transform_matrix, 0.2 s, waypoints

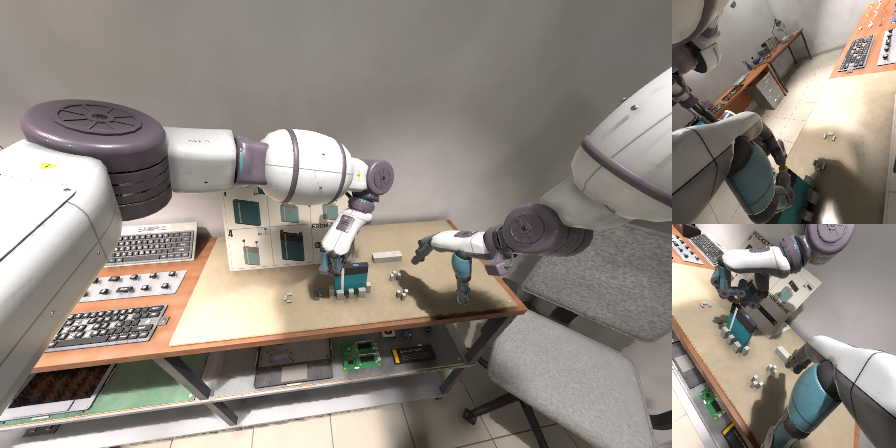R 492 -368 141, 0 0 -100, 97 23 0, 119, tips 21 -14 152, 30 130 154, 6 130 154. L 594 -132 132, 1 0 -100, 70 -72 0, 3, tips 25 -40 133, 27 -72 135, 9 -56 78. Camera 204 -23 588, 77 -21 -61, -26 -97 0
right matrix: -0.234 0.972 -0.002 0.492 0.972 0.234 0.000 -0.368 0.001 -0.002 -1.000 0.141; gripper: 0.119; thumb: 0.021 -0.014 0.152; index: 0.030 0.130 0.154; middle: 0.006 0.130 0.154
left matrix: 0.718 0.696 0.007 0.594 0.696 -0.718 0.004 -0.132 0.008 0.002 -1.000 0.132; gripper: 0.003; thumb: 0.025 -0.040 0.133; index: 0.027 -0.072 0.135; middle: 0.009 -0.056 0.078

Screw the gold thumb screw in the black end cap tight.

right matrix: -0.233 0.972 -0.001 0.491 0.972 0.233 0.000 -0.368 0.001 -0.001 -1.000 0.142; thumb: 0.021 -0.013 0.152; middle: 0.006 0.130 0.155
left matrix: 0.239 0.971 0.001 0.595 0.971 -0.239 -0.001 -0.133 -0.001 0.001 -1.000 0.132; gripper: 0.010; thumb: 0.025 -0.035 0.133; index: 0.026 -0.076 0.135
